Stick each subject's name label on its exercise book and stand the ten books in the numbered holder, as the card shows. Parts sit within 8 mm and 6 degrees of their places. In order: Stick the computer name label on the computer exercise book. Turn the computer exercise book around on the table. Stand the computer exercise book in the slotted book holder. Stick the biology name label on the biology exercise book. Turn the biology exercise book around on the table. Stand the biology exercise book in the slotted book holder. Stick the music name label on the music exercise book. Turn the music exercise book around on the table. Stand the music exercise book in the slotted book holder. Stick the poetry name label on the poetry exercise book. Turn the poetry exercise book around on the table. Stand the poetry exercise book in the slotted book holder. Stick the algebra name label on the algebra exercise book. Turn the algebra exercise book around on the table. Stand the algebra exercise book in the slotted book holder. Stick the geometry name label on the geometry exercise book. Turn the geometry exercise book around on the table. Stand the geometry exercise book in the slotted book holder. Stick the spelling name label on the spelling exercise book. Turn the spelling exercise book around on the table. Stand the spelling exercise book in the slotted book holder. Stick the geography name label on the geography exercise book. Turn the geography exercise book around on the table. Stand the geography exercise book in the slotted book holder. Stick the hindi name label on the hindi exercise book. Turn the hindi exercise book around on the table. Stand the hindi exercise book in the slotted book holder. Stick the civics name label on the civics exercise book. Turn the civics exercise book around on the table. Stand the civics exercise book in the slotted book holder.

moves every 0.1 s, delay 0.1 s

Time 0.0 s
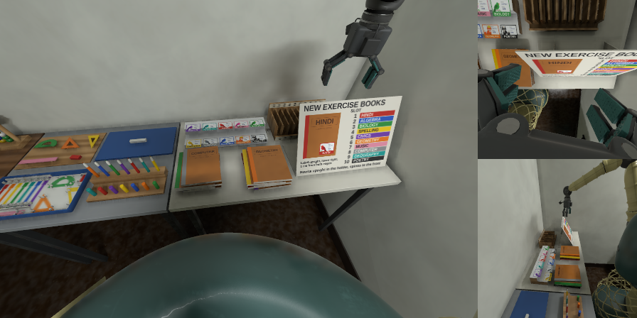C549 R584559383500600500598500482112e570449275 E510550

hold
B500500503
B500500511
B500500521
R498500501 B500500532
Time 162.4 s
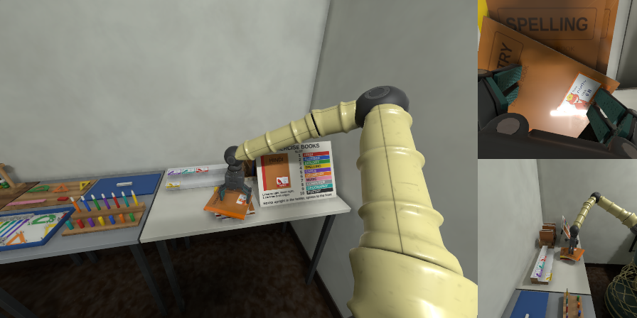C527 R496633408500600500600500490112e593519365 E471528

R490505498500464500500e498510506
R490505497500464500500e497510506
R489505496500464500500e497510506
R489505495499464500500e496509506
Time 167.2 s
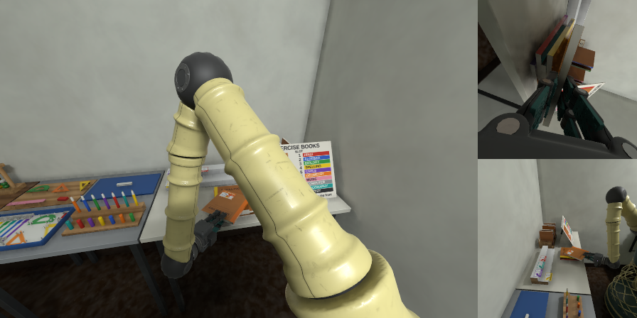C527 R481629376544519588508402517011e483502345 E471528

hold
R501485504498501504500e522482499
R502468509497501508500e542465496
R505458517496503515500e566454497
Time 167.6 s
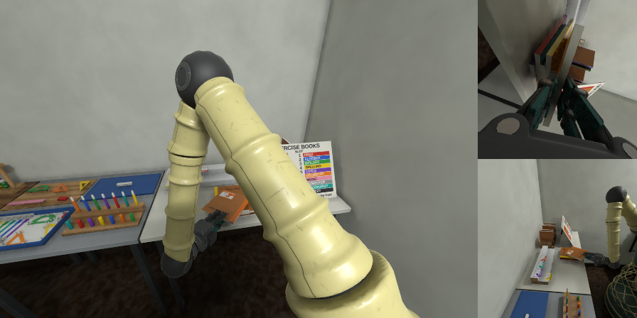C527 R481627376544520588510402517011e486500344 E471528

R506453525497505521500e582456498
R507455532497507525500
R508457535496508527500
R508458538495510528500e593485499
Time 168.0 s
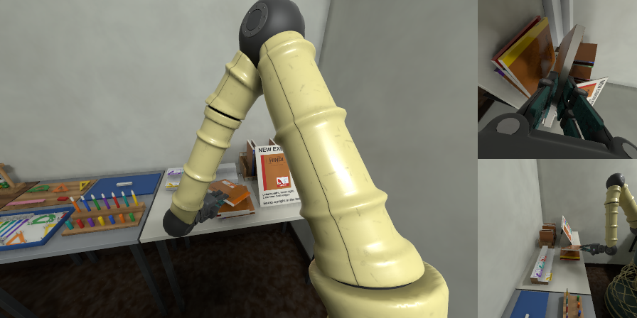C527 R483608386541539583539411522010e520482343 E471528

R508457539495512528500e590496500
R510458541494514527500e582504500
R511459542494514526500e572510500
R512459542494514523500e561513500
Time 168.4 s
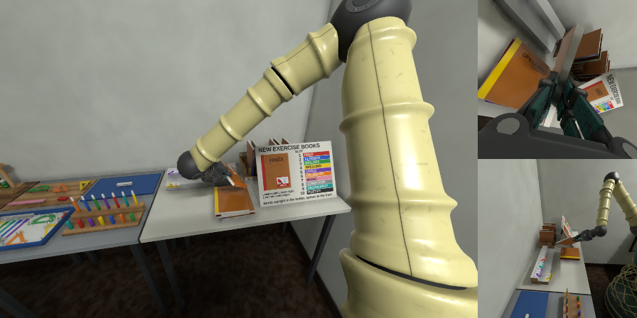C527 R487590403534563570576438519010e560479343 E471528

R514460542493513520500e550516501
R515460542493511518500e542516502
R516459541493509515500e533515502
R517460540493507512500e525514503
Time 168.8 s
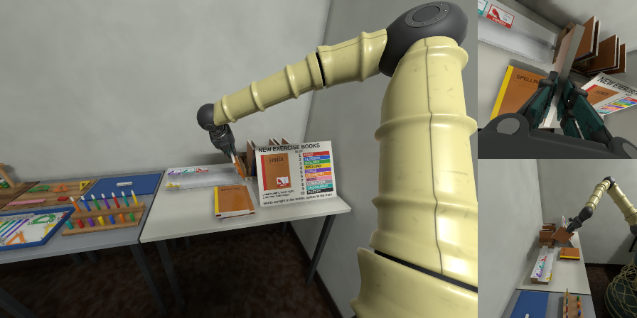C527 R493573422523580556594468507010e584486344 E471528

R517462539493504510500e519514505
R520464540494501507500e514513506
R524464540494499506500e511513506
R529466538494498505500e509512506
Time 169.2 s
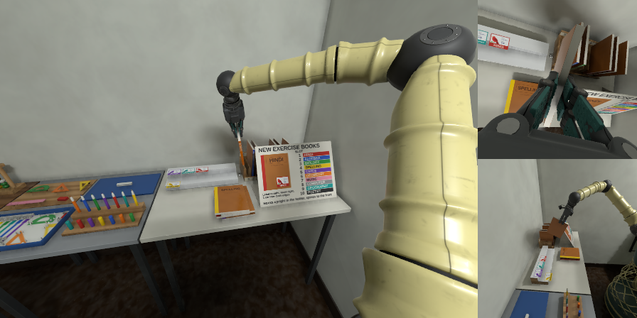C527 R502556439513589544599484504010e593493346 E471528

R533468535494498504500e508511507
R536469533494497503500e505510507
R538471531494497502500e502509507
R541474528494498502500e500509507
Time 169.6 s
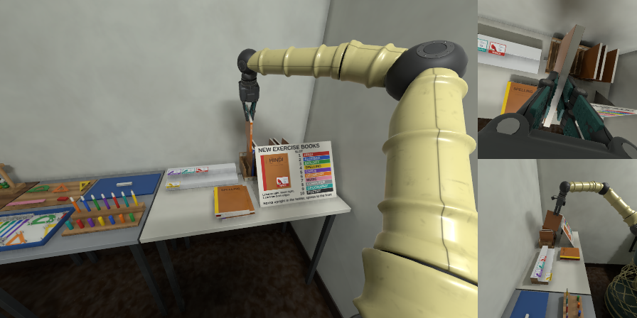C527 R516542455505594533599492509010e596498349 E471528

R545476526494498501500e499508507
R548479526494498500500e495509510
R548483528493498500500
R542498530492498500500
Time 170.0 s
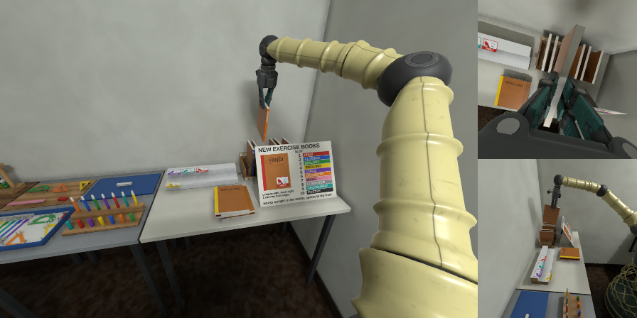C527 R536532467501597523599496513010e595502353 E471528

R533514530491498499500
R518529524492499498500
R504537516495500498500
R497538509497500498500e496518513
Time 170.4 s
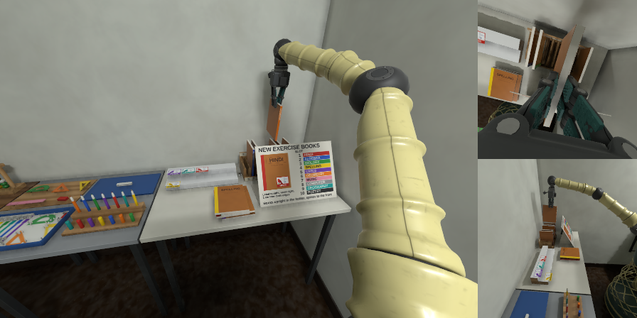C527 R551537479500600508599499517010e585509362 E471528

R497535506497500499500
R498536507497500500500
R498536507497500499500
R498533505498500499500
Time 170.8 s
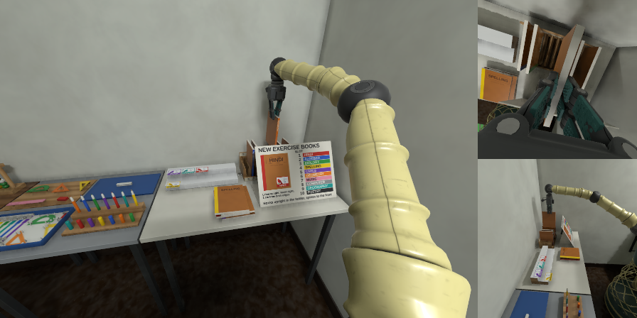C527 R550554484501600503599498517010e583517368 E471528

R498527504499500500500
R499515501499500500500
R499504500
R499498499
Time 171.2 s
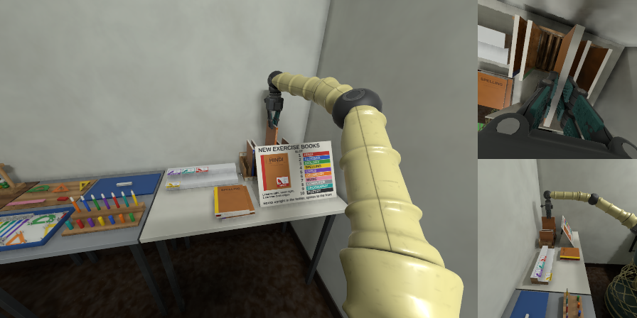C527 R550566486502600500599498517010e582521370 E471528

hold
hold
hold
R499498499
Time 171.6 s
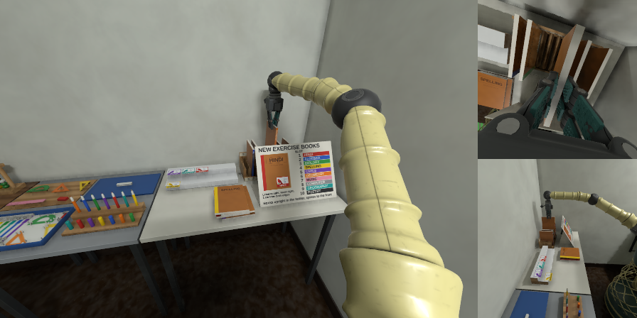C527 R550566486502600500599498517010e582521370 E471528

R499497498
R499497498
hold
hold
R499512500e506507501
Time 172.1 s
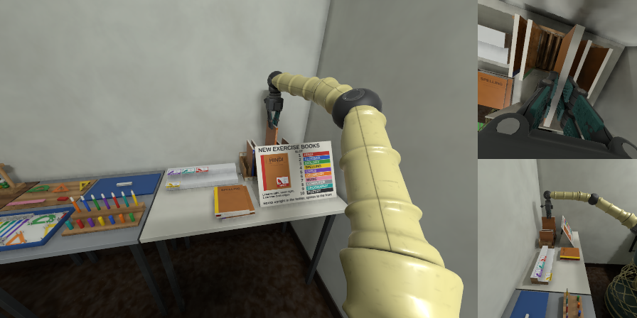C527 R550566486502600500599498517010e582521370 E471528

R499526500
R499534501501500500500
R498534502502500501500
R498531501
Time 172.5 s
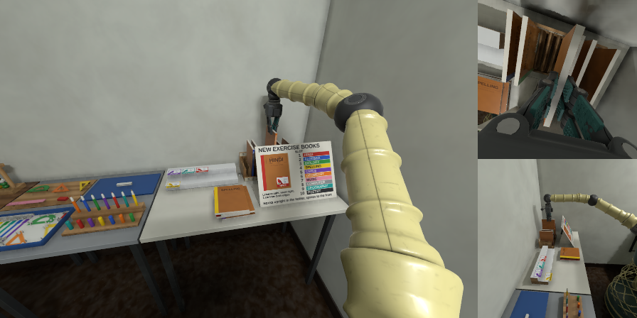C527 R550576486502600501599498517010e585524371 E471528

R500529501501500500500
R501526501e507512502
R500522500
R500519500499500500500
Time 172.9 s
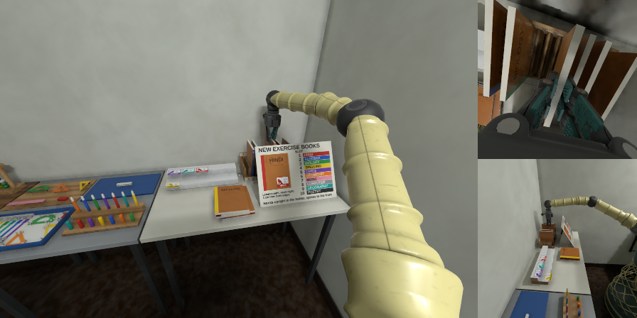C527 R550590487502600502599498517010e588529372 E471528

R499516501498500500514
R499509500499500499506
hold
R500498499
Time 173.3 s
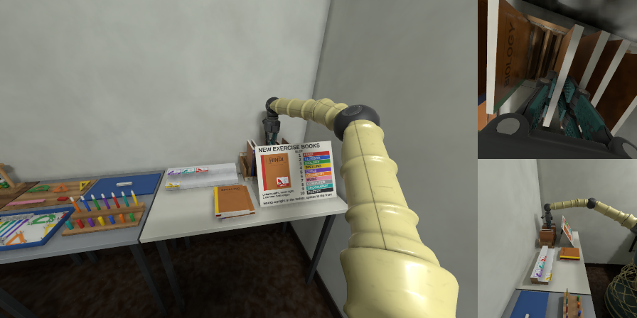C527 R550597488502600500599498517023e588532373 E471528

hold
hold
hold
hold
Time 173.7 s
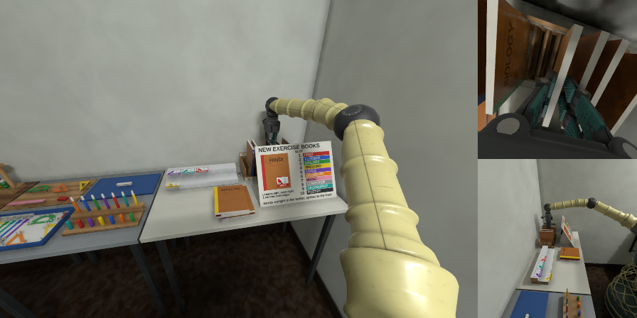C527 R550597488502600501599498517017e587532373 E471528

R499485499
R498470499
R492458497500496501500
R484456494500491501507e492487497
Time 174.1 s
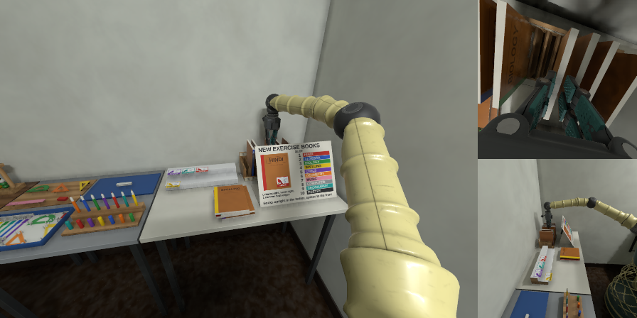C527 R550591488502600501599498517017e586529372 E471528

R469471489500481502500e495491498
R454492484500473503515e496495499
R446505482501474503500e497497499
R445508480502480503506e497497500
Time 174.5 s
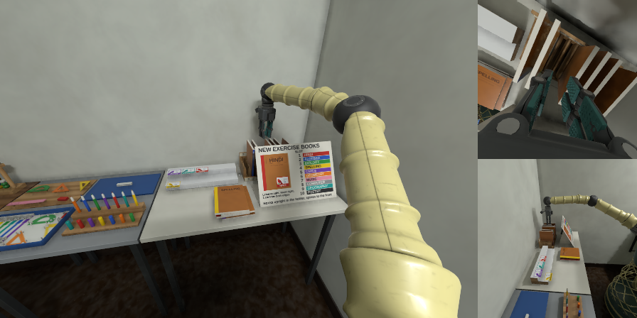C527 R537579484498600501591501542032e584525372 E471528

R446509478502485503500e496497500
R447510477502487503500e494497501
R447513478502488502500e492498501
R447514478502489502500e490499502
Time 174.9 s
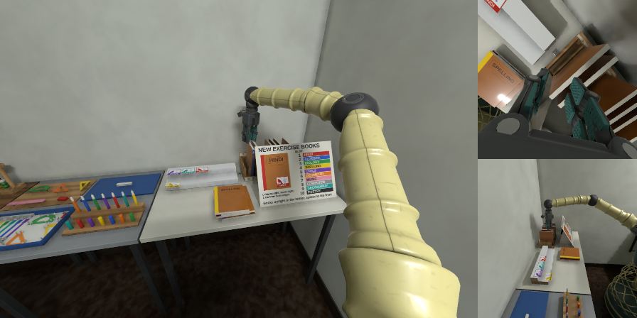C527 R514583475495600503577502564039e582523372 E471528

R447513477502489502500e488498502
R448512478503490502500e486498503
R448512478503490502500e483498503
R447513478503489502500e480498503
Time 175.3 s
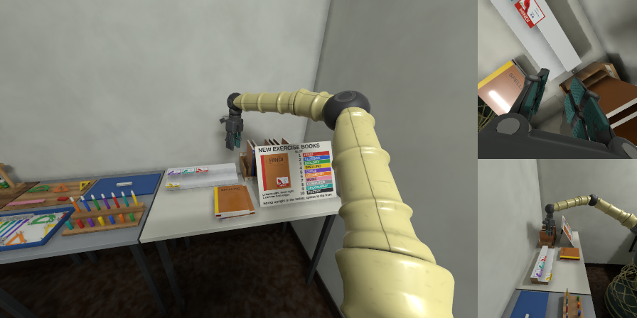C527 R491589466492599506565501576039e576522373 E471528

R447513478504489501500e479498503
R448512478505489500500e477499504
R448513477506488500500e475498503
R448514477506487499500e473498502
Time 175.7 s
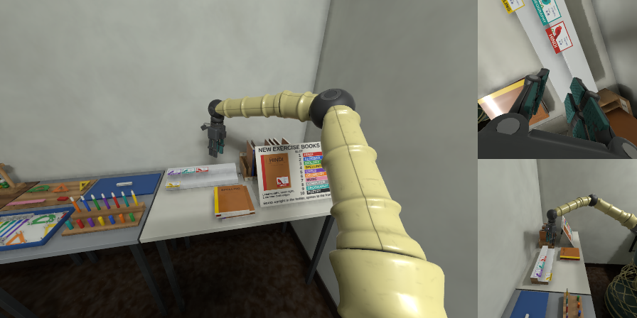C527 R468594457490599510552496585039e566521375 E471528

R448515475507485499500e471497502
R449515474508484498500e469496501
R450514474509484496500e466495499
R450515474510483495500e463495498
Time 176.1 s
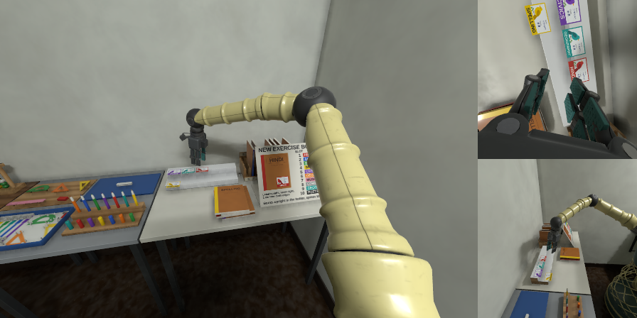C527 R446601446490598518532486594039e553520375 E471528

R451518475510481494500e460496497
R454521476510481493500e458497496
R457525480510482493500e457501496
R461529485510485493500e458507497
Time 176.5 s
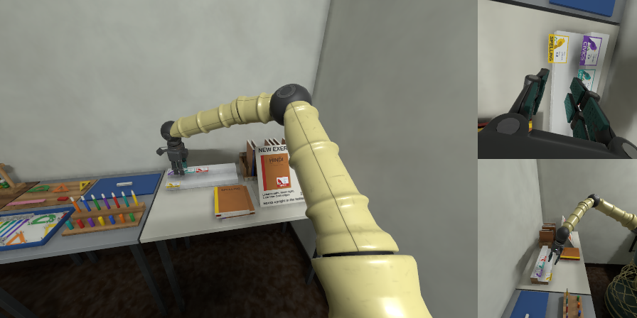C527 R425609436492595530503470595039e535518374 E471528

R473529494507490495500
R485525502503495498500
R495513504501498500500
hold
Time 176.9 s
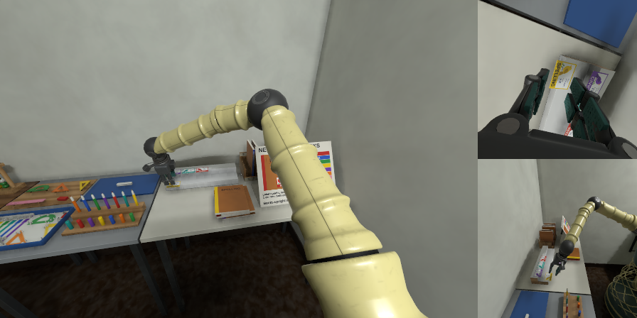C527 R412621433494592538485461591039e521522374 E471528

hold
hold
R500500500
hold
R500500500
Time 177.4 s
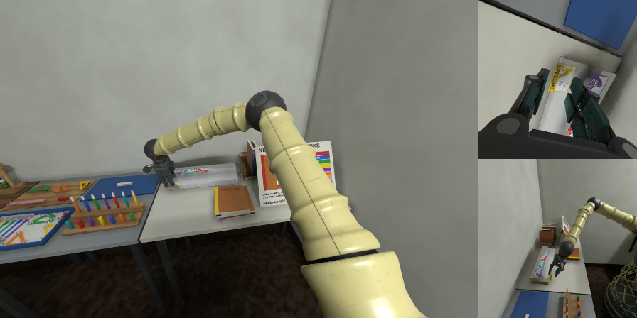C527 R412622433494592538485461591039e520523374 E471528

hold
hold
R501511505
R501521510
R500525511
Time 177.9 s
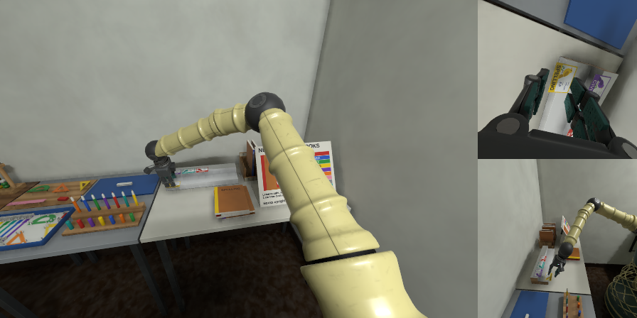C527 R412625435494592538485461591039e520524375 E471528

R499522509e494516506
R498516507e495514505
R499512506e496510503
R499507506e497507502
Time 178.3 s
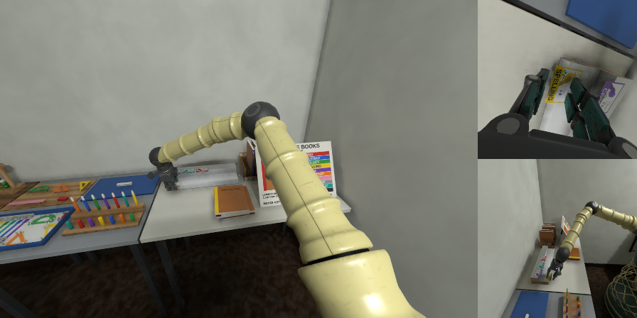C527 R411634439494592538485461591039e517530377 E471528

R499501506
R499497504499500500500
R499496503497500499500
R500494503492500498500
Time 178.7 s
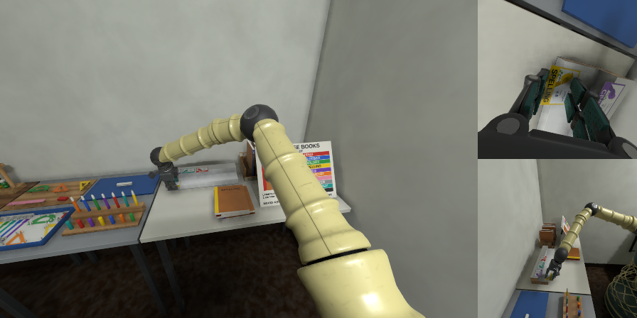C527 R411634441494593537485462591039e517532377 E471528

R500494503488500498500
R500496502491500499500
hold
hold
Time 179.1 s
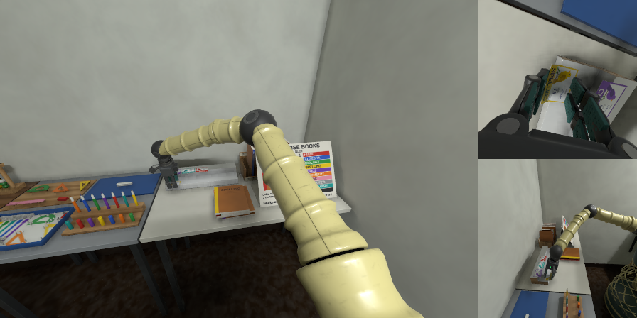C527 R411632442496597525484475595039e516536379 E471528

R500500499500500500476
hold
hold
hold
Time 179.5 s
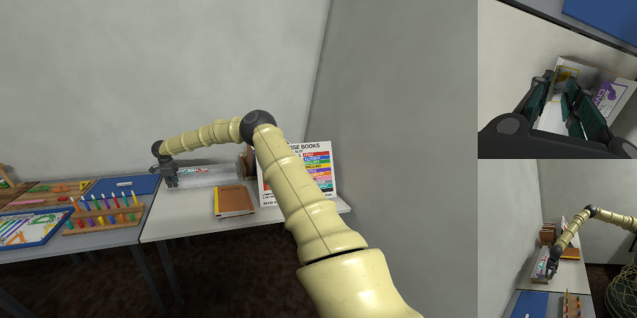C527 R411632442496597525484475595015e516537379 E471528

R500500500499500499500
R500501499493500498500
R500502497487500498485
R500503498486500498500
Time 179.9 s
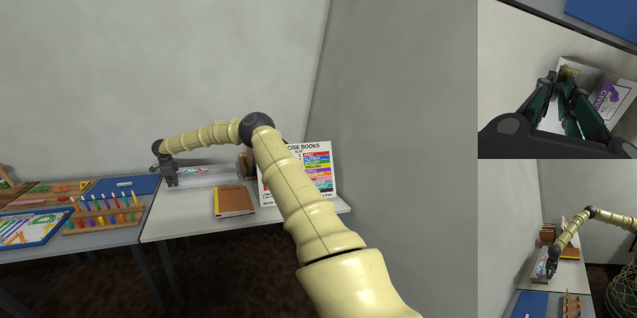C527 R411633442498598518484482597015e515538379 E471528

R500503499488500498500
R499501500493500499500
hold
hold
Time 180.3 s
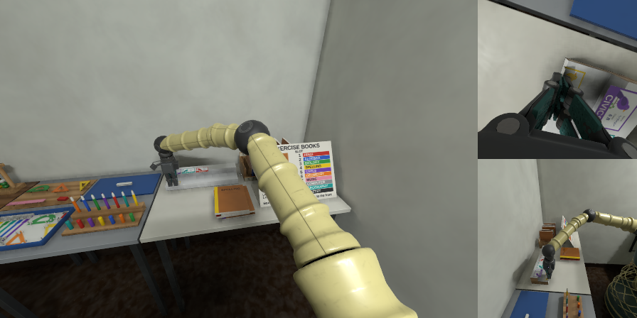C527 R411633441500600503484497599000e512545380 E471528

R500499500499500505500e513503504
R501497500498500509500
R502495500498500512500
R502494500498500512500
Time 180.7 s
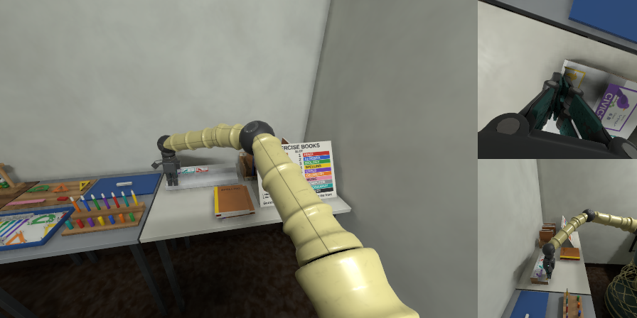C527 R412633441491600502484497599000e516546381 E471528

R501492499499500509500
R501489500499500505500
R500478500500500500500e503491498
R499470500501500495500e491486495
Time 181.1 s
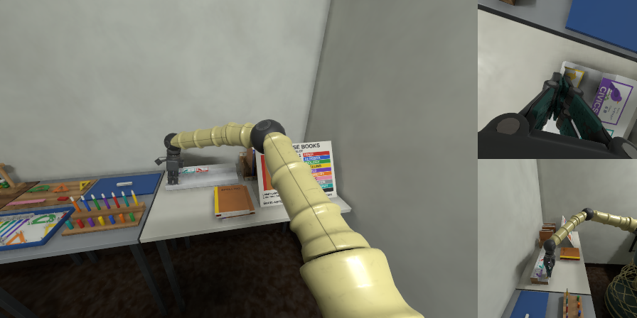C527 R412629441481598500484497599000e525545383 E471528

R498478499501500495500e489489495
R499493499e494496498
Re498500500
hold
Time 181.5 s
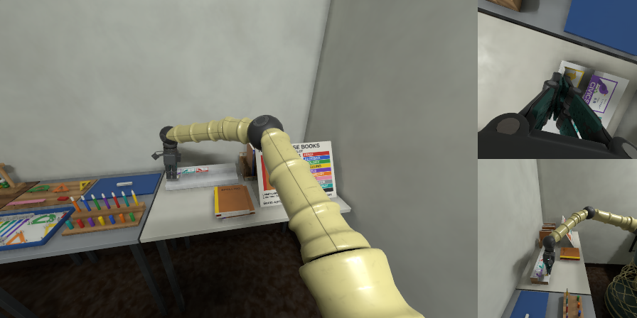C527 R412621442486599501484497599000e523541382 E471528

R501497499
R506486497502501499500
R515475494504502498500
R531474486509504497500e535466494
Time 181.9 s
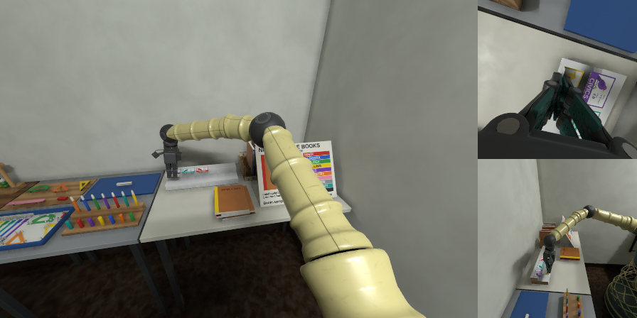C527 R414618441486599503485495599000e524539381 E471528

R545482479512505496500
R554490476512505496500
R556495476510504496500e549466486
R556498476507502496500e549476487
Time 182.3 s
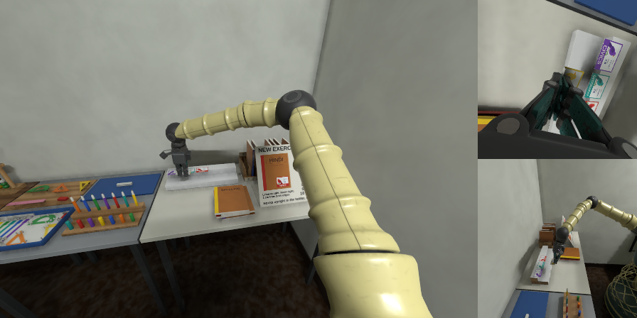C527 R434611432492597521491478597000e542523377 E471528

R556499477505500496500e550484488
R555500478502499497500e551490489
R554500477e552494488
R555499477498499498500e554498487
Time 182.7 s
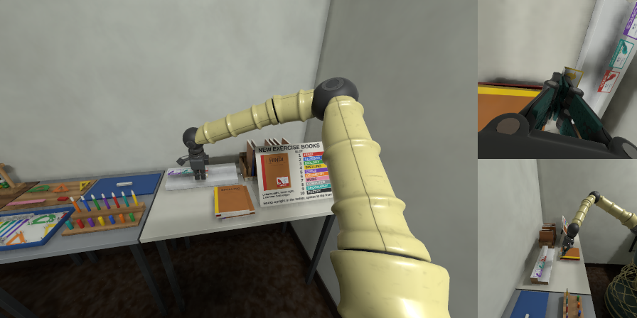C527 R458611422495596528491471595000e565514371 E471528

R555497476e555501485
R555498476498499498500e556504483
R555502475498499498500e556509482
R554509477500499498500e554514482
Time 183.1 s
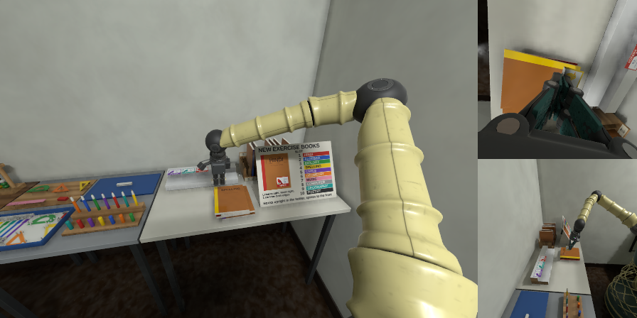C527 R481610411495596527489473596000e590515364 E471528

R550516481501499499500e550518483
R534522486502499499500e534517490
R518523492503500499500
R506515497502500499500
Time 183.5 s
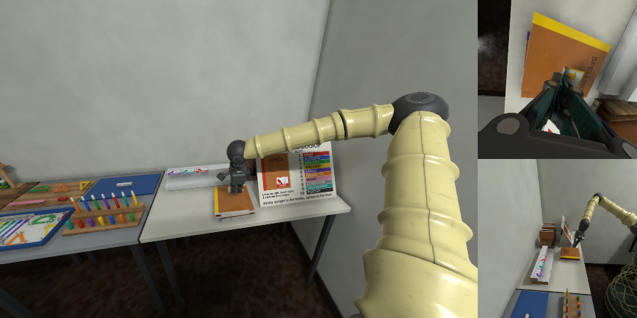C527 R499617403495596529487470595000e610522357 E471528

hold
hold
R500500500
R500501499501500500500
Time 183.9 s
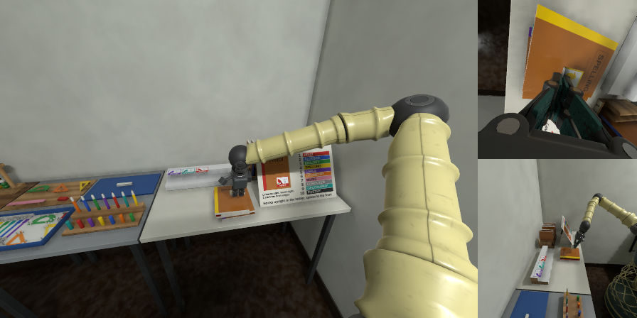C527 R500620403496595530487469594000e612523357 E471528

R501506498502501500500
R501511496503501500500
R501513493499500500500
R501510491493500499500
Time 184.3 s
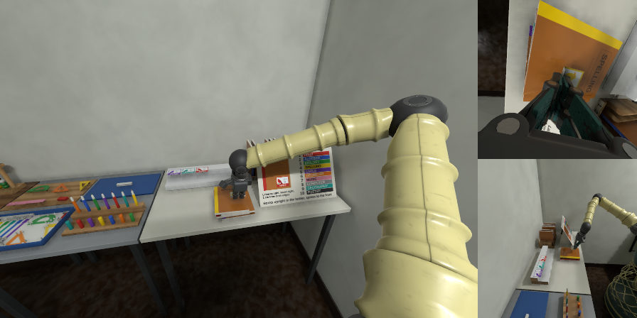C527 R501623402496594533488467594000e612524357 E471528

R501509492487500498500
R500510493484500498500e494506507
R500511495483500498500e493510509
R501511497484500498500e491509510
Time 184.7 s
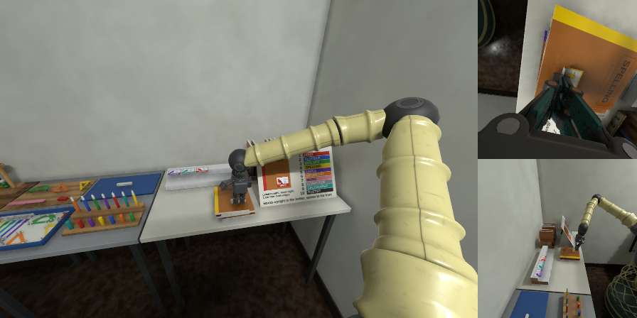C527 R501628398499599514487486598000e610525359 E471528

R500510499487500498500e491507509
R499507500491500499500
R499505500
R500506500498500499508
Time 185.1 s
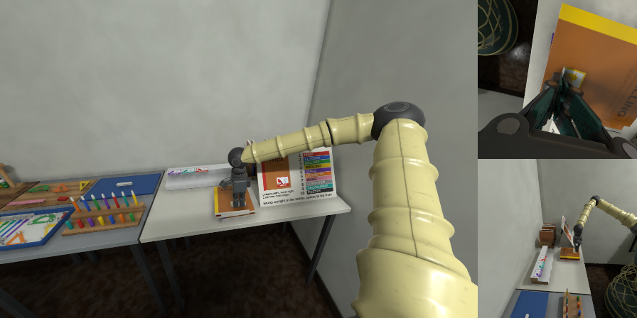C527 R501631398500600497487503599000e607528363 E471528

R500506500499500499500
R500506500
R501505500
hold
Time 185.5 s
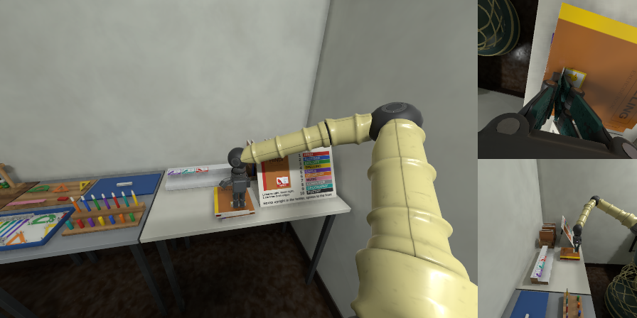C527 R501632398500600496487505599003e606529364 E471528

hold
hold
hold
hold
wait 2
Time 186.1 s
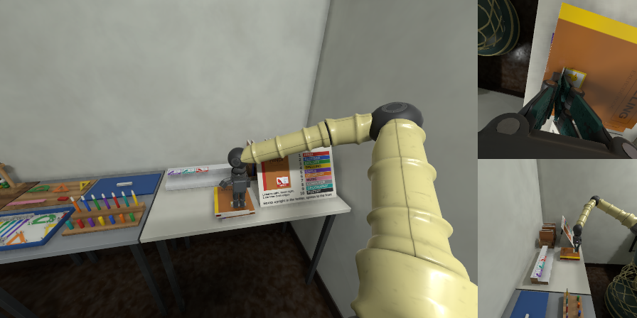C527 R501631398500600496487504599003e606529364 E471528

hold
hold
hold
hold
